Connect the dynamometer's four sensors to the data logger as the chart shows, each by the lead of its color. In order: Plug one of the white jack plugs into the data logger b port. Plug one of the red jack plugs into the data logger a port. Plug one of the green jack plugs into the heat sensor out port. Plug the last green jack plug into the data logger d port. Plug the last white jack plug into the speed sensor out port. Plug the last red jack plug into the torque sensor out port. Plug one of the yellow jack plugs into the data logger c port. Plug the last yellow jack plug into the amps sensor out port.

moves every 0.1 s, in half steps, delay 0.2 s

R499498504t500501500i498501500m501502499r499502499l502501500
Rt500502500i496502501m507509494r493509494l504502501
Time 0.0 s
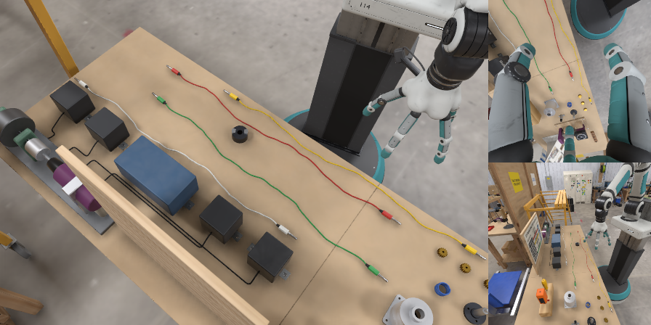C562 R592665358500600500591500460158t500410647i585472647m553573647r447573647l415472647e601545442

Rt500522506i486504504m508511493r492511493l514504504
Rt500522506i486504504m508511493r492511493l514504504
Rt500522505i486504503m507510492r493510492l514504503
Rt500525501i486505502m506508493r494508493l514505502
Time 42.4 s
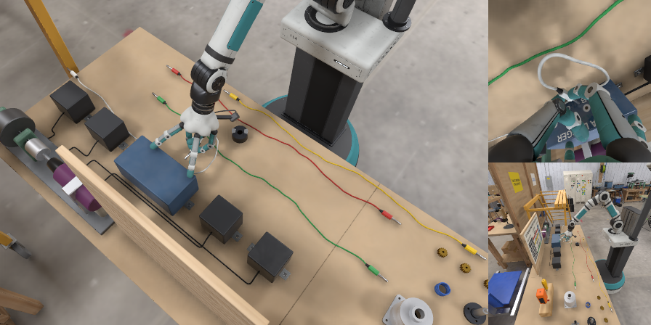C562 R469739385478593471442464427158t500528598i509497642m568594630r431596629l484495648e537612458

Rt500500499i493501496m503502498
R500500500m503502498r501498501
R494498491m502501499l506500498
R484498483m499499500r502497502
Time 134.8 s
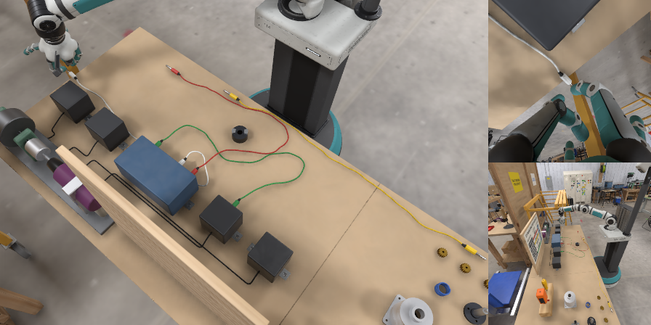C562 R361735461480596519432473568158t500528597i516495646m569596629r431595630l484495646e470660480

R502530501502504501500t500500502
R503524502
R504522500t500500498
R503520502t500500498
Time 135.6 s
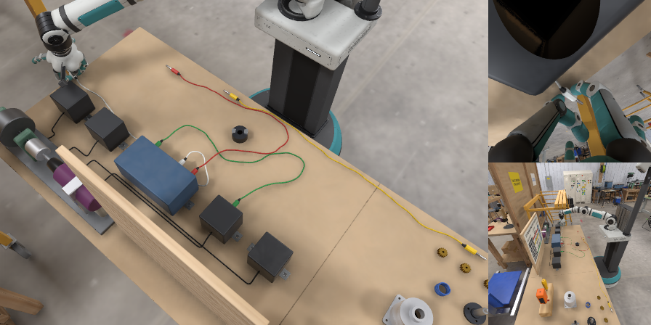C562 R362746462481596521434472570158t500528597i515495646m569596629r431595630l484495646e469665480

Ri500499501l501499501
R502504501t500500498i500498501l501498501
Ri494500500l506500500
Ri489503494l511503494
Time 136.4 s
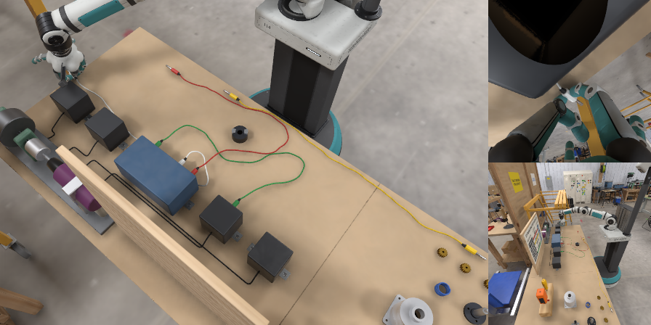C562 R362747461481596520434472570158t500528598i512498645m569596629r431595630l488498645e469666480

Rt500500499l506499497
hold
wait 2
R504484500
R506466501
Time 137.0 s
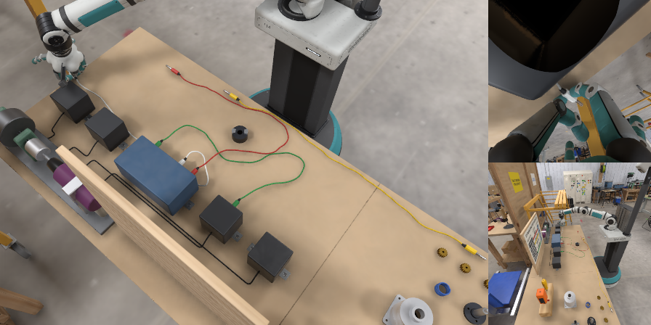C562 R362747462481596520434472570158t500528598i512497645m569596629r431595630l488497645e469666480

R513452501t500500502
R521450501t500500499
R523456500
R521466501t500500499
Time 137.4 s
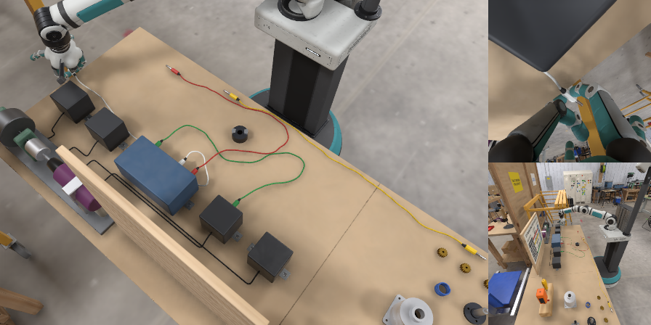C562 R362741462481596520434472570158t500528598i513496645m569596629r431595630l487497645e470661480

R513480501t500500501
R507492500t500500502
hold
hold
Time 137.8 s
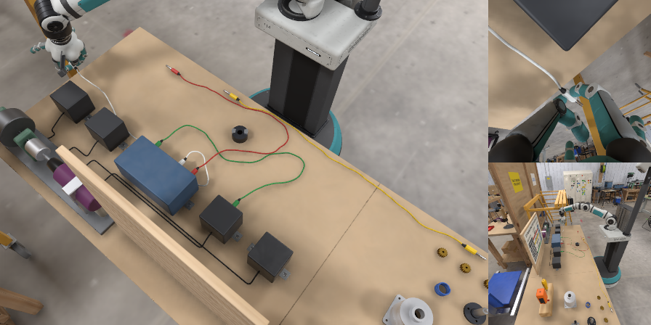C562 R366734462481596520434472570158t500528598i513496645m569596629r431595630l487497645e473652480

R528496501500492500500
R556496501499484502500
R580494500499480502500
R594496499499476502500
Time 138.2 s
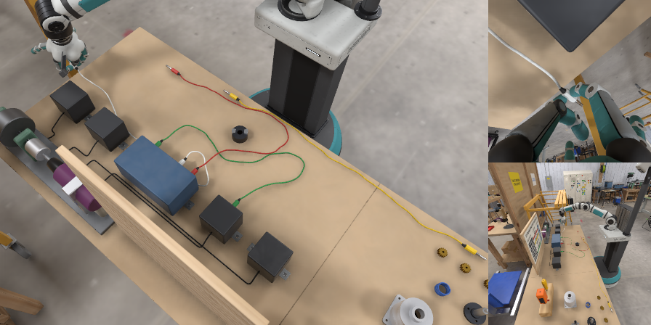C562 R368735462481596520433472569158t500528599i513496645m569596629r431595630l487497645e474649481

R602496499499474502500
R609496501500472500500
R615498500500470500500
R615498500500470500500
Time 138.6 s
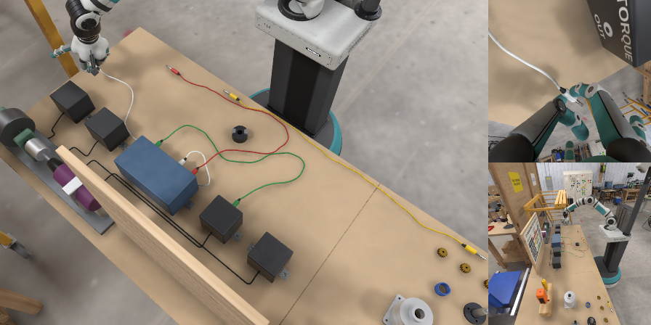C562 R386734461475596516423471556158t500528599i512496645m569596629r431595630l487497645e487628483

R615498500500470500500
R613500499500470500500
R598500489500468500500
R575500478502464501500
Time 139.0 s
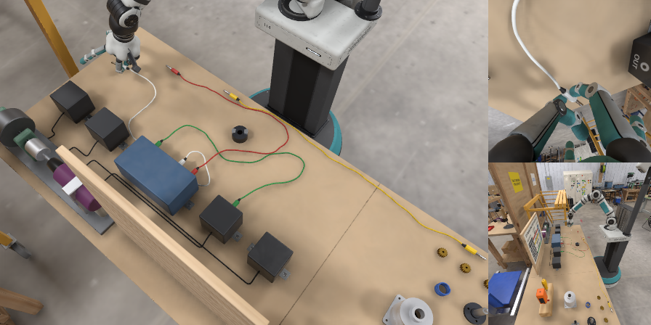C562 R410734460471595510412470537158t500528599i512496645m569596629r431595630l487497645e503613486

R544500470501462503500
R520500470499462502500
R505500468499462502500
R498500466499462502500
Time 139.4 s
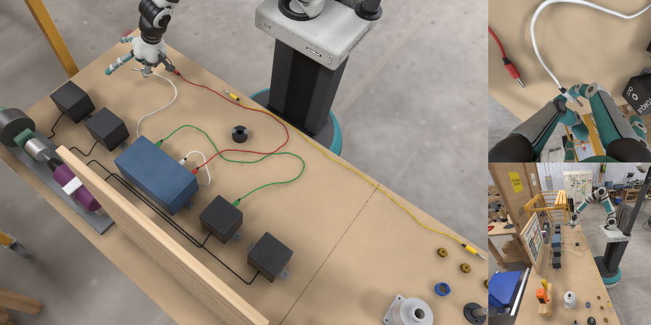C562 R426734456468595503406468513158t500528599i512496645m569596629r431595630l488497645e514607488

R493500461499462502500
R490498459499462502500
R488498458499462502500
R490500459499462502500
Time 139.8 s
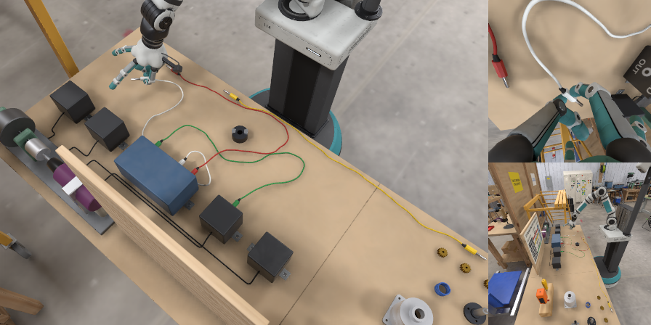C562 R426735447467594493407467486158t500528599i512496645m569596629r431595630l488497645e514607487

R490500459499462502500
R490500459498462503500
R490500459498462503500
R490500459500462504500
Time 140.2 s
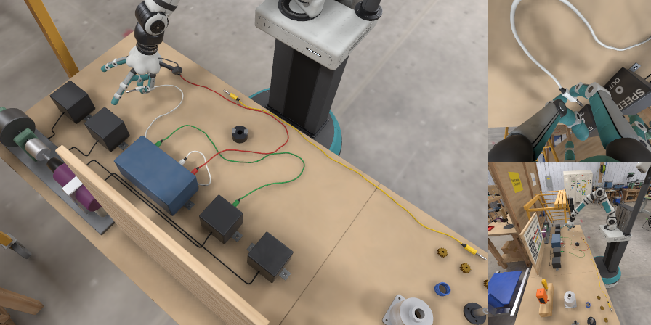C562 R424735438469594484415465461158t500528599i512496645m569596629r431595630l488497645e511609485

R492506463501462503500
R492512467499464502500
R492514474499470502500
R495512481499478502500
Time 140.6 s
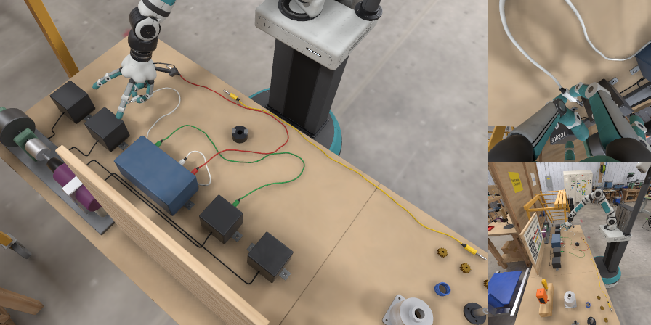C562 R422736428473593476430464439158t500528599i512496645m569596629r431595630l488497645e507612482

R497506489499486502500
hold
hold
hold
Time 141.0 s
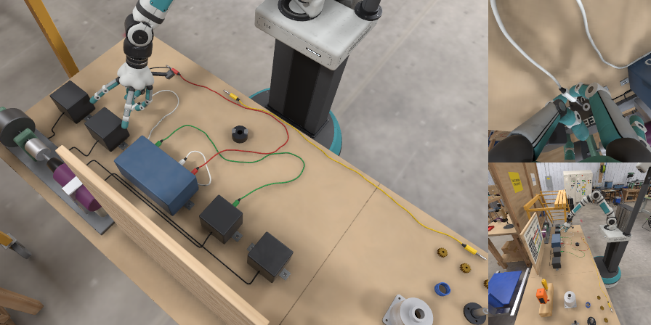C562 R420739424477593471442463428158t500528599i512496645m569596629r431595630l488497645e504615480

R502498501
hold
R499498502
hold
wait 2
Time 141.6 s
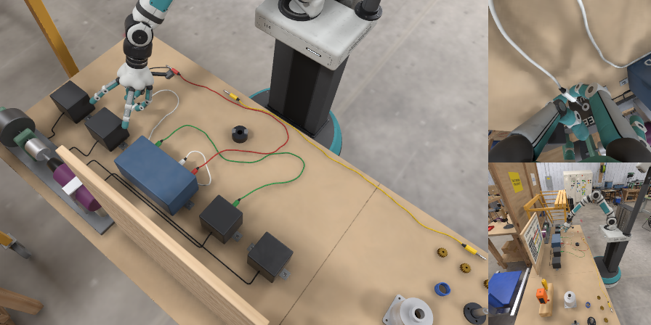C562 R420738423477593471442463427158t500528599i512496645m569596629r431595630l488497645e503615480

R495498490505500496500
R486496480510500492500
R485498482510500492500
R488498488
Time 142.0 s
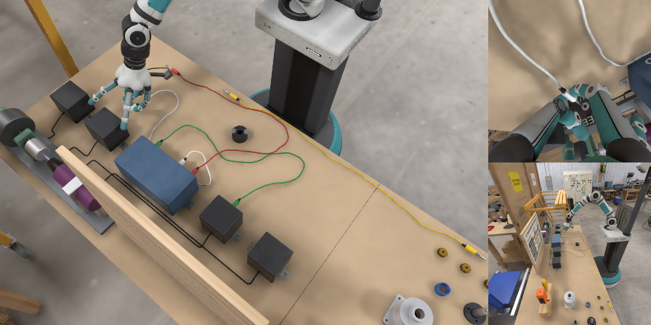C562 R419738422479594473442466427158t500528599i512496645m569596629r431595630l488497645e503616479

R492500490
R492502490500500500500
R492500490
R490496489
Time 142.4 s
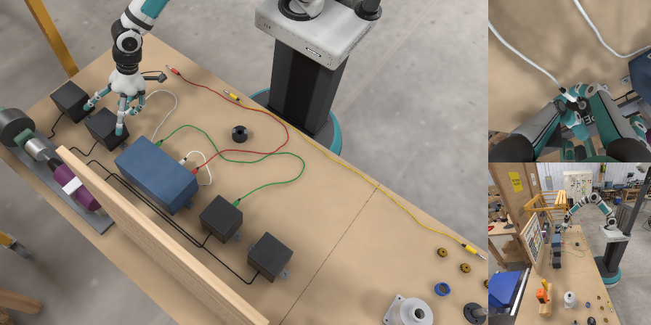C562 R416739419481595476441470426158t500528599i512496645m569596629r431595630l488497645e500619477

R493496489
R495498490
R495496492
hold
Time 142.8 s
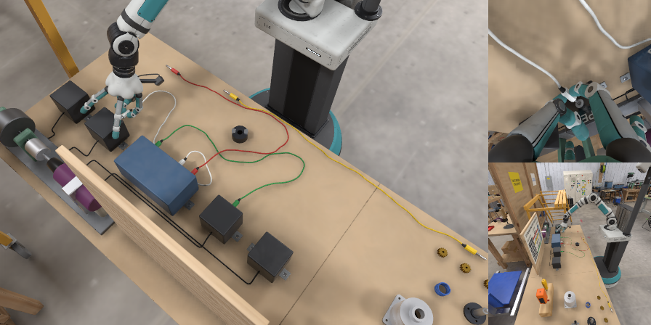C562 R415739417481595476440470425158t500528599i512495645m569596629r431595630l488495646e498621475

hold
hold
Ri503499500l497499500
Ri505498500l495498500
Rt500500501i505498500l495498500
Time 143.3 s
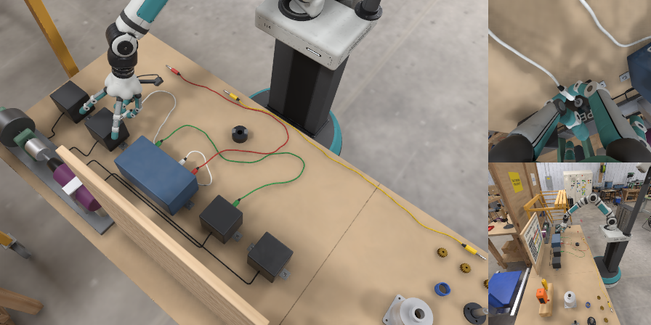C562 R414739416481595477440470425158t500528599i512493646m569596629r431595630l488494646e498622475

Rl497499500
Rt500500498i500501501l500501501
Ri498503501l502502501
Rl502502501
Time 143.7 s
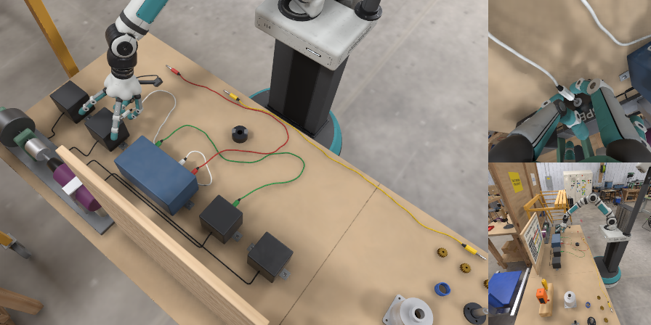C562 R414739416481595476441470426158t500528600i517491646m569596629r431595630l483492645e498622474

Rt500500501l501502500
Ri499501500
Rt500500502
Rt500500501
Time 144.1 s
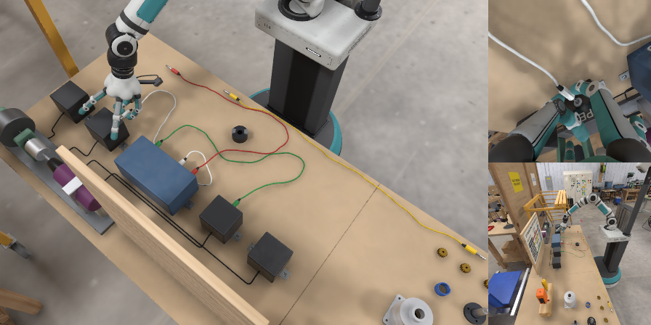C562 R414739416481595476441470426158t500528598i515494647m569596629r431595630l484494647e498622475

Rt500499498
R502498504
R509500512498500503500t500500499
R519502523494502506500
R523502528491502506500t500501501
